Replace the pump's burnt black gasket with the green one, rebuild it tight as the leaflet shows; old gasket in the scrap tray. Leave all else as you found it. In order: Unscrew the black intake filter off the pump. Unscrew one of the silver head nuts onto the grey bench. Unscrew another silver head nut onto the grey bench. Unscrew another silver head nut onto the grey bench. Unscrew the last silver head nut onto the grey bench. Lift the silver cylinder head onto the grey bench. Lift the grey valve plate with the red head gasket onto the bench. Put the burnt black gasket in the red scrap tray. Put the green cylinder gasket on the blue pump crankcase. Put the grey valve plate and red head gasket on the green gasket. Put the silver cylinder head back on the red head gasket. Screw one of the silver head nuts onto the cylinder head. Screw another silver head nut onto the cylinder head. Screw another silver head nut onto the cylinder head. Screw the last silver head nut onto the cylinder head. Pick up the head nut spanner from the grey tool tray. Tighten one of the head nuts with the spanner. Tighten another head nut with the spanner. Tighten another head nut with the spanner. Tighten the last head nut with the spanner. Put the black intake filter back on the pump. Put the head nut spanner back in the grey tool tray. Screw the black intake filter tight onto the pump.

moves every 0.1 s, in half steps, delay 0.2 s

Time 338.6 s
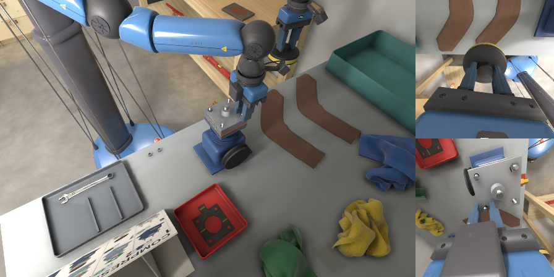C555 R525631360500600500434500576023e447569379 L567624429500600500407500463036e494577461

R499498498500384500500
R499498498500384500500
R498498501500384500500
R498500501500384500500
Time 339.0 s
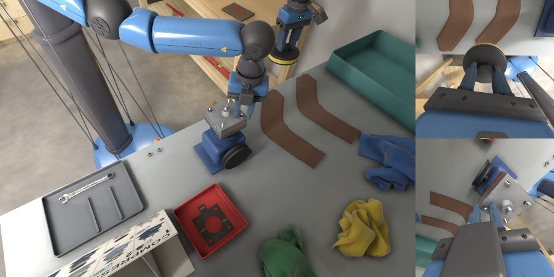C555 R525631360500600500400500496023e447569379 L567624429500600500407500463036e494577461

R500500500500384500500
R500498500500384500500
R498498501500384500500
R498500501500384500500
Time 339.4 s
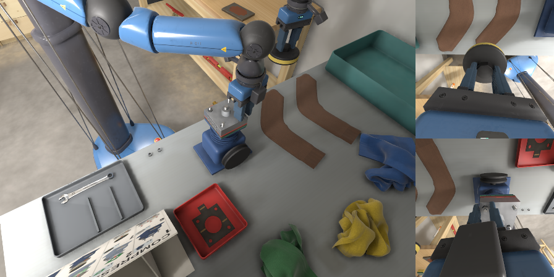C555 R525631360500600500441500419023e447569379 L567624429500600500407500463036e494577461

R500500500500384500500
R500498500500382500500
R498498501500384500500
R498500501500384500500
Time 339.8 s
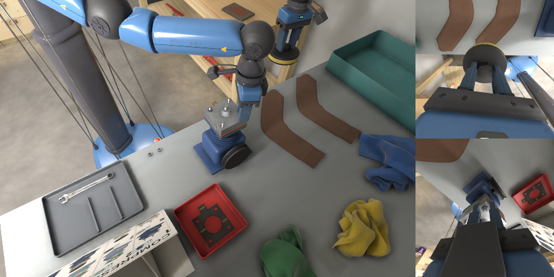C555 R525631360500600500527500404023e447569379 L567624429500600500407500463036e494577461

R500500500500384500500
R500498500500384500500
R497498499500384500500
R497500499500384500500
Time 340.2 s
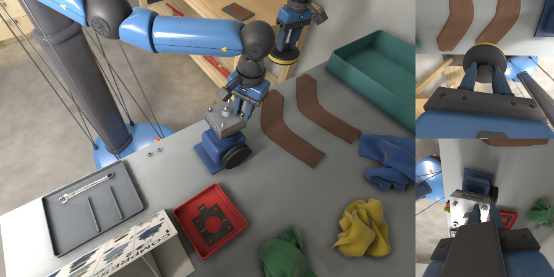C555 R525631360500600500592500460023e447569379 L567624429500600500407500463036e494577461

R500500500500384500500
R500498500500392500500
R498498501500408500500
R498500501500438500477
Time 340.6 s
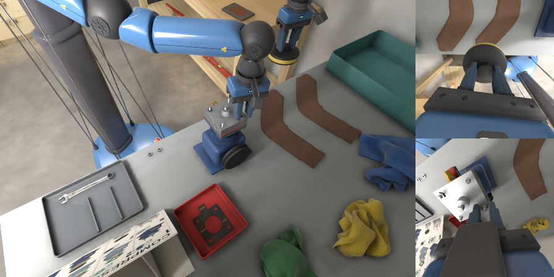C555 R525631360500600500589500545023e447569379 L567624429500600500407500463036e494577461

R500500500502472499500
R500498500
hold
hold
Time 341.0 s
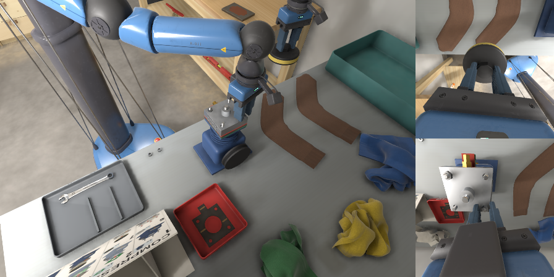C555 R525631360500600501573500568022e447569379 L567624429500600500407500463036e494577461

hold
R500500500498526501500
R500500500498572501500
R500500500500604500500
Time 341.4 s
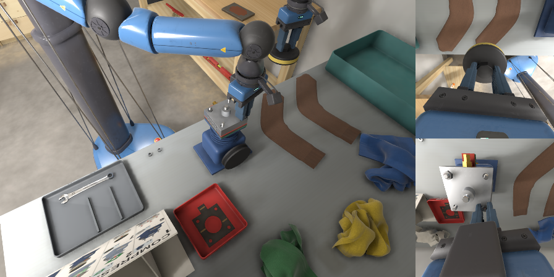C555 R525631360500600500578500562012e447569379 L567624429500600500407500463036e494577461

R500500500500612500500
R500500500500612500500
R500500500500612500500
R500500500500612500500
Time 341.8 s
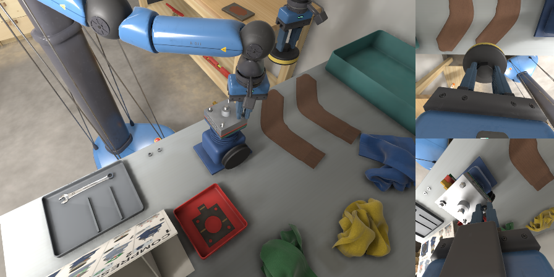C555 R524631360500600500599500484012e447569379 L567624429500600500407500463036e494577461

R500500500500614500500
R500500500500614500500
R500500500500612500500
R500500500500614500500
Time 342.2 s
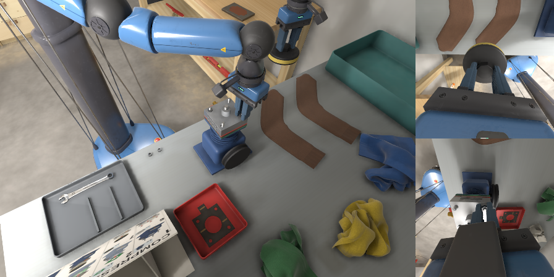C555 R524631360500600500551500414012e447569379 L567624429500600500407500463036e494577461

R500500500500614500500
R500500500500612500500
R500500500500612500500
R500500500500614500500
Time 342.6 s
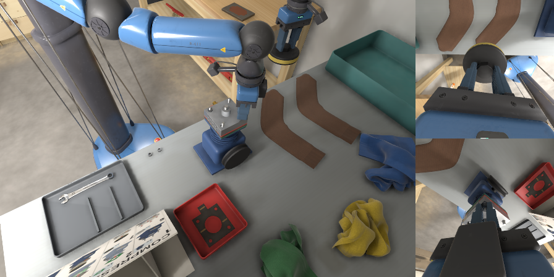C555 R524631360500600500467500405012e447569379 L567624429500600500407500463036e494577461

R500500500500614500500
R500500500500612500500
R500500500500612500500
R500500500500614500500
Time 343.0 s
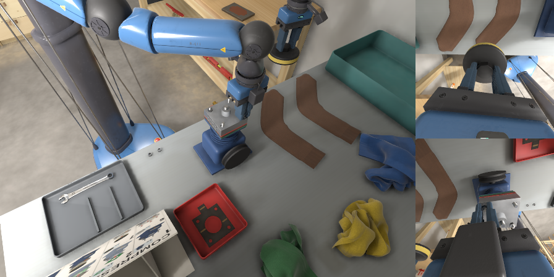C555 R524631360500600500407500464012e447569379 L567624429500600500407500463036e494577461

R500500500500614500500
R500500500500612500500
R500500500500612500500
R500500500500614500500
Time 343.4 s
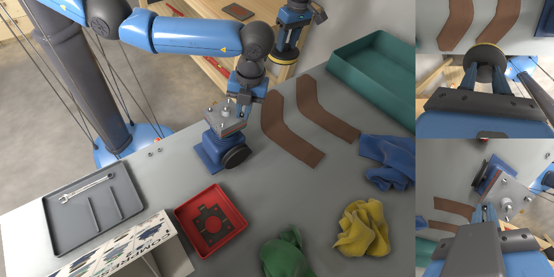C555 R525631360500600500413500549012e447569379 L567624429500600500407500463036e494577461

R500500500500614500500
R500500500500586500500
R500500500500540500500
hold
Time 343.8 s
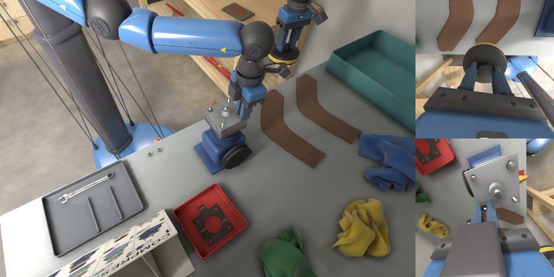C555 R525631360500600500473500596012e447569379 L567624429500600500407500463036e494577461

hold
R500500500500500500511
hold
hold
hold
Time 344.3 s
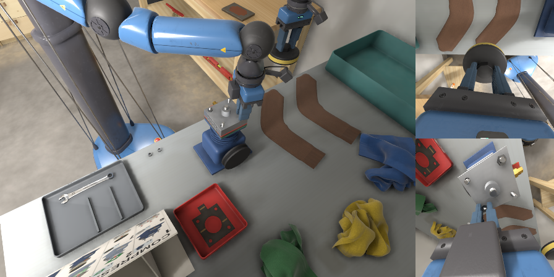C555 R525631360500600500478500597012e447569379 L567624429500600500407500463036e494577461

hold
R498498501
R498498501500492500500
R498500501500450500500
R498498501500406500500
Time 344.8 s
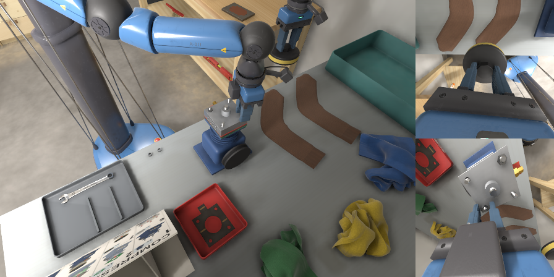C555 R525631360500600500477500597023e447569379 L567624429500600500407500463036e494577461

R500498500500388500500
R500500500500384500500
R500500500500382500500
R498500501500384500500
